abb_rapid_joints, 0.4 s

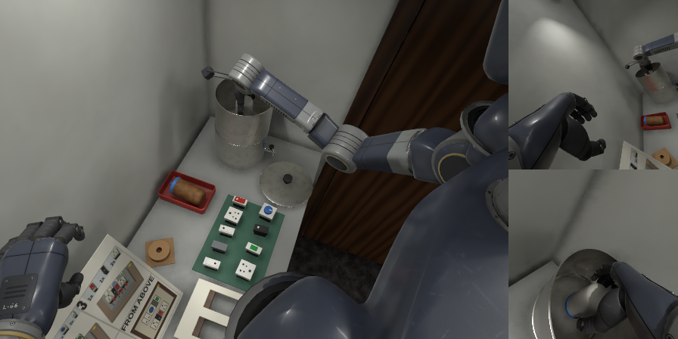R joints 6 49 -29 60 -12 -88 62, 650 -214 946, -1 0 -100, 68 -73 0, 74, tips 15 3 125, 21 91 125, 4 91 125, -12 91 122, -27 91 109. L joints 70 37 -4 119 88 -111 -26, 355 342 1184, 44 -25 -86, -74 43 -51, 43, tips 15 -18 124, 21 -76 125, 4 -76 125, -13 -77 122, -27 -79 110. Torso joints 653. Base. Camera 100 284 1638, 40 -43 -81, -64 -76 9
T_ROB_R: MoveAbsJ [6.2,48.9,-28.7,60.2,-11.6,-88.1,62.4], vmax, fine, tool0;
T_ROB_R: g_MoveTo 73.5;
T_ROB_R: Set_thumb [15.2,2.5,124.5];
T_ROB_R: Set_index [21.3,91.1,125.0];
T_ROB_R: Set_middle [4.2,91.1,125.3];
T_ROB_R: Set_ring [-12.4,91.3,121.6];
T_ROB_R: Set_little [-27.2,90.9,108.6];
T_ROB_L: MoveAbsJ [70.4,37.4,-3.8,119.2,88.3,-111.3,-25.6], vmax, fine, tool0;
T_ROB_L: g_MoveTo 43.2;
T_ROB_L: Set_thumb [14.9,-17.7,124.4];
T_ROB_L: Set_index [20.7,-75.6,125.3];
T_ROB_L: Set_middle [4.3,-76.1,125.4];
T_ROB_L: Set_ring [-12.5,-77.1,121.5];
T_ROB_L: Set_little [-27.2,-79.3,109.5];
Set_torso [652.8];
Set_base [0.0,0.0,0.0];

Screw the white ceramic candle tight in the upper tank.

T_ROB_R: MoveAbsJ [12.6,45.5,-31.6,67.3,-3.4,-80.9,44.8], vmax, fine, tool0;
T_ROB_R: g_MoveTo 73.6;
T_ROB_R: Set_thumb [15.3,2.6,124.5];
T_ROB_R: Set_index [21.4,91.2,124.9];
T_ROB_R: Set_ring [-12.4,91.5,121.5];
T_ROB_R: Set_little [-27.2,92.5,107.6];
T_ROB_L: Set_thumb [15.0,-17.8,124.4];
T_ROB_L: Set_index [20.7,-75.7,125.3];
T_ROB_L: Set_middle [4.3,-76.3,125.5];
T_ROB_L: Set_ring [-12.5,-76.9,121.5];
T_ROB_L: Set_little [-27.2,-79.1,109.6];
